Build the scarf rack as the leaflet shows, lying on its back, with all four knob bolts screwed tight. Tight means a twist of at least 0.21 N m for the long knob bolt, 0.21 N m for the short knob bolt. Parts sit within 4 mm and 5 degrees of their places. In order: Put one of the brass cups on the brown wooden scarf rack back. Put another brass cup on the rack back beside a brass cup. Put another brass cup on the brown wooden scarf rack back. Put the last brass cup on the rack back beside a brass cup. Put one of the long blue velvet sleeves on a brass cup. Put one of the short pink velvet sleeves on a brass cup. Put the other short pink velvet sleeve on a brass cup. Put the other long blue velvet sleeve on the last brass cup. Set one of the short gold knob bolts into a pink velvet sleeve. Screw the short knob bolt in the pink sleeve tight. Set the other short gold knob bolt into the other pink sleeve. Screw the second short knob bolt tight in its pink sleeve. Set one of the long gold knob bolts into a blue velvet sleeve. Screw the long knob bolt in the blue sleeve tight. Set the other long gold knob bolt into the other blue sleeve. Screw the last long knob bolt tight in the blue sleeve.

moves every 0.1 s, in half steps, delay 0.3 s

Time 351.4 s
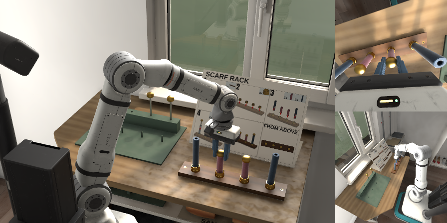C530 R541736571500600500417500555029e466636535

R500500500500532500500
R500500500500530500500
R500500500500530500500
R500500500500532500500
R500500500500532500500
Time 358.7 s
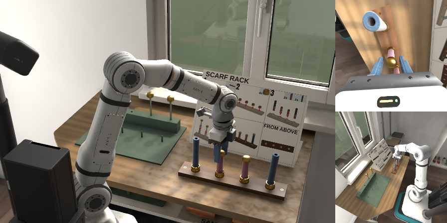C530 R542736571500600500543500590045e466636535

R500500500500440500500
R500500498500440500500
R500500500500438500500
R500500500500438500500
R500500500500438500500
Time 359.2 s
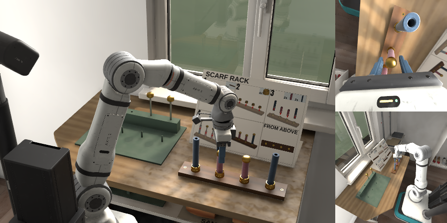C530 R541736571500600500487500599045e466636535

R500500500498438500500
R500498500498438500500
R500498500500438500500
R500500500500446500500
R500500500500470500500
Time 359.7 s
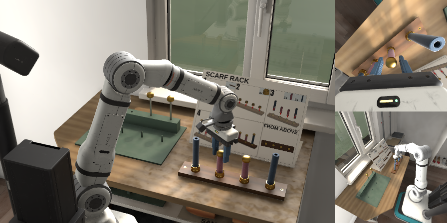C530 R541736571500600500434500575045e466636535

hold
hold
R500500500500500500500
hold
hold
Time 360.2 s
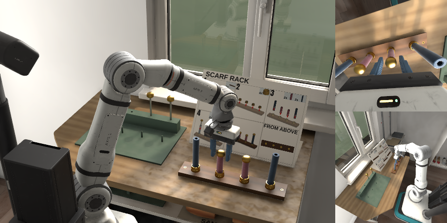C530 R541736571500600500414500551045e466636535

hold
R500500500500500500495
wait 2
R500500500500500500495
hold
R500498500500500500495
hold
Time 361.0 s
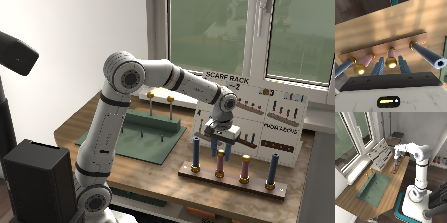C530 R541736571500600500414500551035e467636535

R500500500500500500495
hold
R500500500500500500495
hold
hold
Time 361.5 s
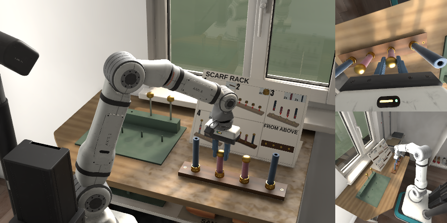C530 R541736571500600500414500551029e466636535

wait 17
R500500500500510500500
R500500500500540500500
R500500500500568500500
R500500500500578500500
R500500500500580500500
R500500500500580500500
R500500500500580500500
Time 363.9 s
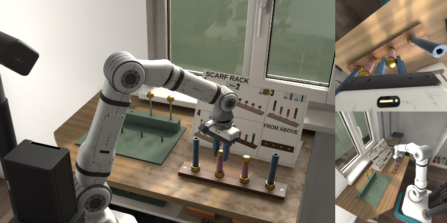C530 R542736571500600500437500578029e467636535

R500500500500580500500
R500500500500580500500
R500500500500580500500
R500500500500580500500
R500500500500580500500
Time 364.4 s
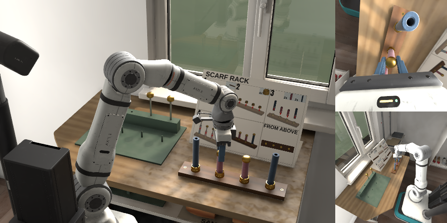C530 R542736571500600500506500600029e467636535

R500500500500580500500
R500500500500580500500
R500500500500580500500
R500500500500578500500
R500500500500578500500
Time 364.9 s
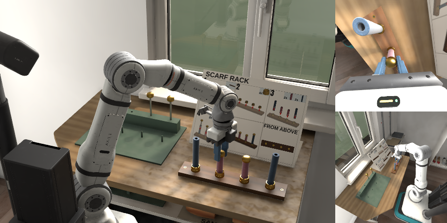C530 R542736571500600500573500569029e467636535

R500500500500580500500
R500500500500580500500
R500500500500580500500
R500500500500580500500
R500500500500572500500
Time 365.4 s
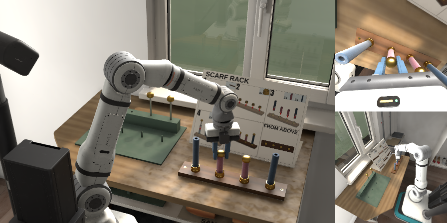C530 R542736571500600500600500494029e467636535

R500500500500542500500
hold
hold
R500500500500500500516
hold
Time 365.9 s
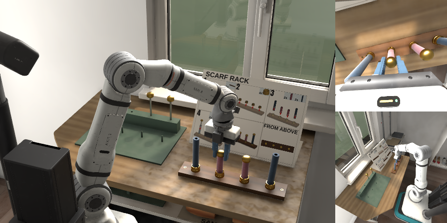C530 R542736571500600500586500449030e467636535

hold
hold
hold
hold
hold
hold
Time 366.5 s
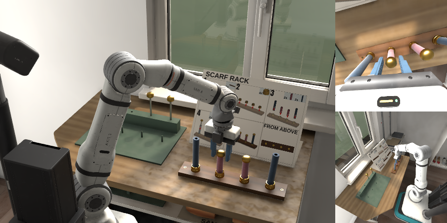C530 R542736571500600500586500449046e467636535

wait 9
R500500500500492500500
R500500500500470500500
R500500500500448500500
R500498500500438500500
R500498500500438500500
R500500500500438500500
R500500500500438500500
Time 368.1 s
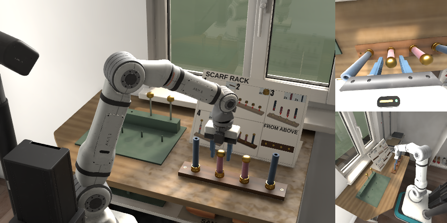C530 R542736571500600500595500468046e467636535

R500500500500438500500
R500500500500438500500
R500500498500440500500
R500500498500440500500
R500500500500438500500
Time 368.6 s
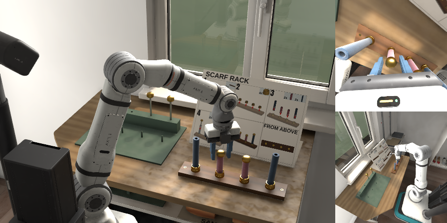C530 R542736571500600500595500531046e467636535

R500500500500438500500
R500500500500438500500
R498498500500438500500
R498498500500438500500
R500500500500438500500
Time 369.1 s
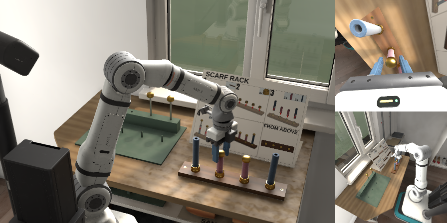C530 R542736571500600500562500578046e467636535

R502500500500438500500
R500500500500438500500
R500500500500440500500
R500500500500440500500
R500500500500438500500
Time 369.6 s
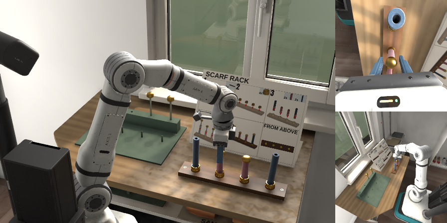C530 R542736571500600500509500600046e466636535

R500500500500438500500
R500500500500438500500
R500500500500438500500
R500498500500438500500
R500498500498438500500
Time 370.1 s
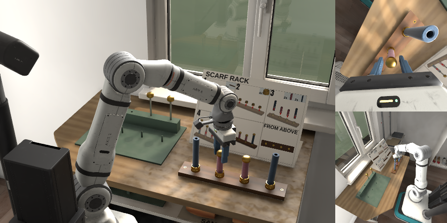C530 R542736571500600500453500588046e467636535

R500500500498446500500
R500500500500470500500
hold
hold
R500500500500500500500
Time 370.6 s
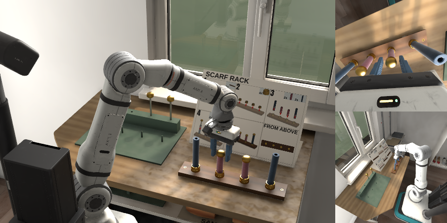C530 R541736571500600499416500555046e467636535

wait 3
R500500500500500500495
hold
hold
R500500498500500500495
hold
R500500500500500500495
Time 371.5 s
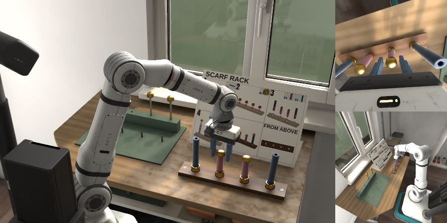C530 R541736571500600500414500551041e467636535

hold
R500498500500500500495
hold
R500498500500500500495
hold
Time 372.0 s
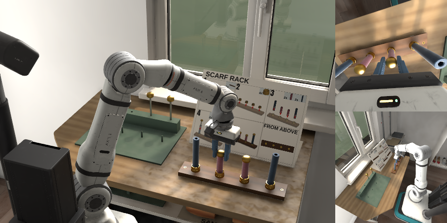C530 R541736571500600500414500551032e467636535

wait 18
R500498500500510500500
R500498500500540500500
R500500500500568500500
R500500500500574500500
R500500498500554500500
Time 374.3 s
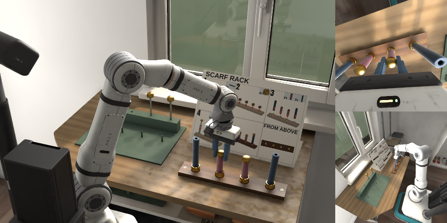C530 R541736571500600500421500561030e467636535

R500500498500536500500
R500500498500528500500
R500500500500528500500
R500500500500528500500
R500500500500528500500
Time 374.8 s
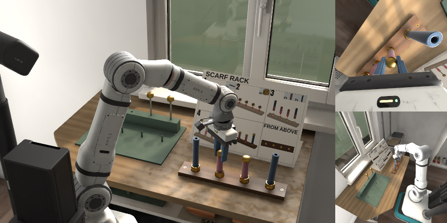C530 R541736571499600500456500590030e467636535

R500500500500528500500
R500500500500526500500
R500500500500492500500
hold
hold
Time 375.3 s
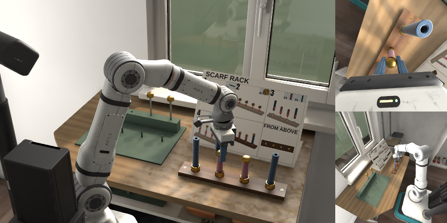C530 R541736571499600500480500598030e467636535

hold
hold
R500500500500500500516
hold
hold
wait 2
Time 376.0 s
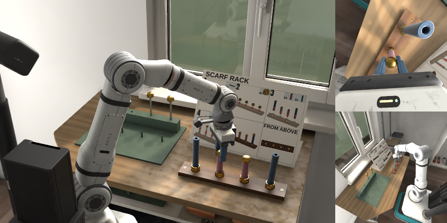C530 R541736571499600500473500596032e467636535

hold
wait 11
R500500500500492500500
R500500500500470500500
R500500500500448500500
R500498500500438500500
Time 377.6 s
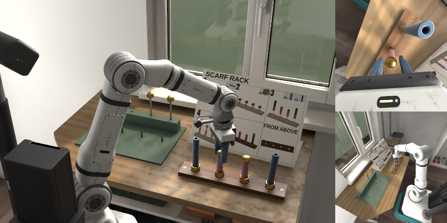C530 R541736571499600500473500596045e467636535

R500498500500438500500
R500500500500438500500
R500500500500446500500
R500500500500470500500
hold
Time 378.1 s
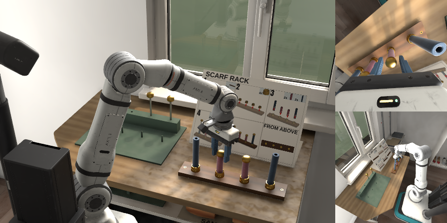C530 R541736571500600500430500572045e467636535

hold
R500500500500500500500
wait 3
R500500500500500500460
R500500500500500500460
R500500500500500500460
R500500500500500500460
R500498500500500500466
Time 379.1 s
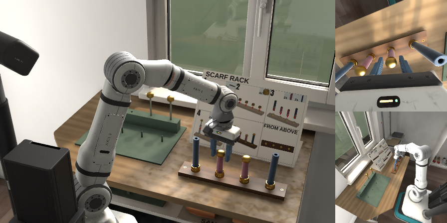C530 R541736571500600500417500556043e467636535

hold
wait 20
R500498500500504500500
R500498500500512500500
R500498500500520500500
R500500498500522500500
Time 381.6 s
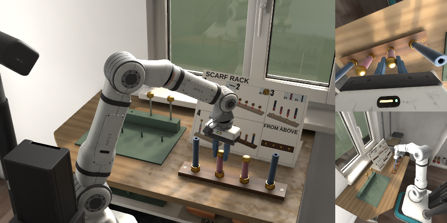C530 R541736571500600500418500557029e467636535

R500500498500522500500
R500500500500524500500
R500500500500524500500
R500500500500524500500
R500500500500524500500
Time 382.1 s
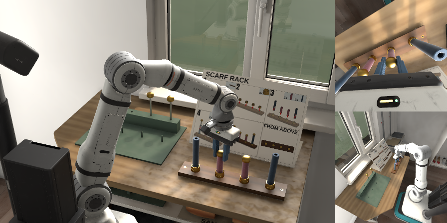C530 R541736571499600500428500569029e467636535

R500500500500522500500
R500500500500516500500
R500500500500512500500
R500500500500510500500
R500500500500508500500
